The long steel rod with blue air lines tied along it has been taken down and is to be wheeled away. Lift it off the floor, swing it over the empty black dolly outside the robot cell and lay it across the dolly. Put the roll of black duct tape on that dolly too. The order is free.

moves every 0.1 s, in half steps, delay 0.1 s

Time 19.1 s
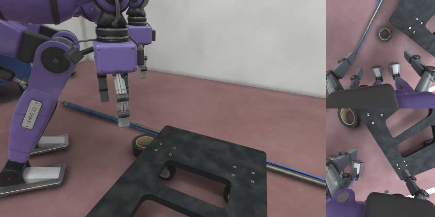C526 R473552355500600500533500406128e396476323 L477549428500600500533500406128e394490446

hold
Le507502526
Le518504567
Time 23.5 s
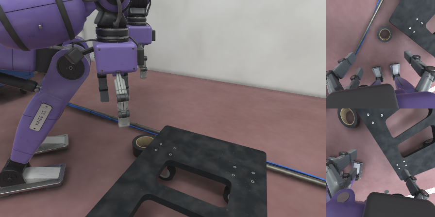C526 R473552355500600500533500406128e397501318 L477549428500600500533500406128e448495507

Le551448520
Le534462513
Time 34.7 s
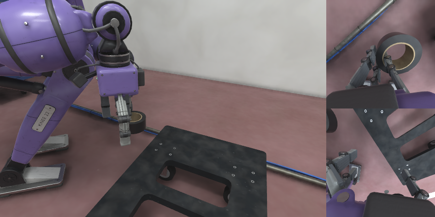C526 R473564355500600500533500406128e393511329 L462600437500600499564499423016e404522497

L550430461500494500500e552510472
L557434453500494500500e560512458
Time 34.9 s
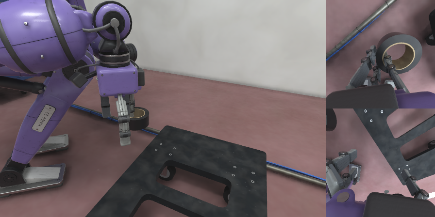C526 R473564355500600500533500406128e393511329 L467591433500600500566500425016e411524493

L564442444500494500500e568512448
L570448442498494499500e573508443
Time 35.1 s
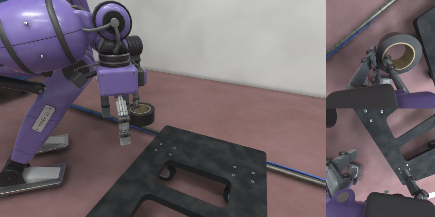C526 R473564355500600500533500406128e393511329 L474584427500600500568500427016e418525487

L577456440498492499500e575504438
L581464440498492499500e577498434
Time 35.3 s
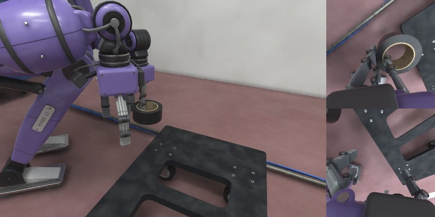C526 R473564355500600500533500406128e393511329 L482579420500600499570500428016e427526480

L582476438499494497500e575492433
L580486437499494497500e573486433
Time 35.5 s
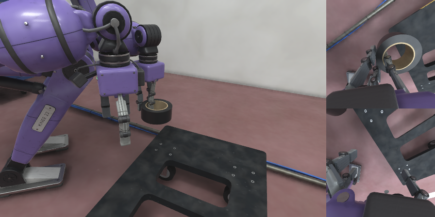C526 R473564355500600500533500406128e393511329 L489576415499600499572500430016e431525476

L580496437499494497500e568482433
L583502440499494497500e566476434
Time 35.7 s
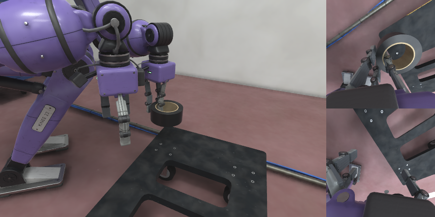C526 R473564355500600500533500406128e393511329 L498575408499600500573500432016e439524469

L582510444499494497500e563472436
L582516444497494497500e560468434
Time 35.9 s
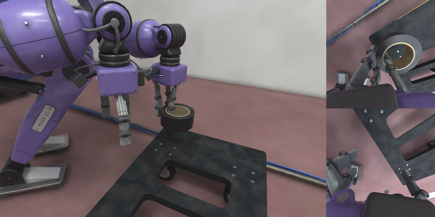C526 R473564355500600500533500406128e393511329 L509575400499600500575501434016e451519457

L576526447497494497500e555464435
L568536452499494496500e550460437
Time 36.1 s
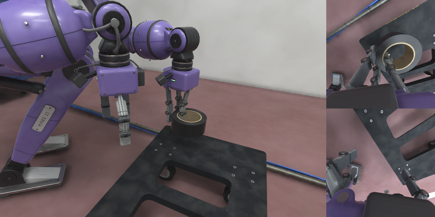C526 R473564355500600500533500406128e393511329 L518578394499600499577501436016e457515449

L547546468499494496500
L528550482
